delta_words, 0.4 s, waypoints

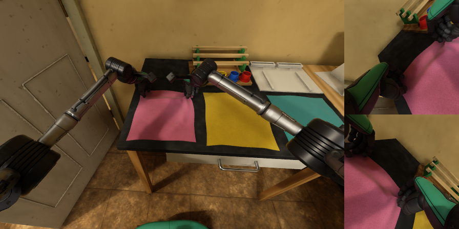R 73 464 502, 0 100 0, -13 0 99, 1, tips 16 40 122, 21 61 124, 5 51 124, -12 54 122, -27 56 109. L -119 464 516, 0 100 1, -30 1 -95, 12, tips 15 -35 124, 21 -72 125, 4 -52 126, -13 -51 122, -28 -54 109. Base. Head -3 42. Camera 1279, 1 76 64, 100 -1 0

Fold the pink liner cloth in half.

R right 0 close 1t500502500i500498500m500498500r500498500l500499500 L down 1 tipaway 0 close 9t500494500i500500500m500506499r500504500l500505500
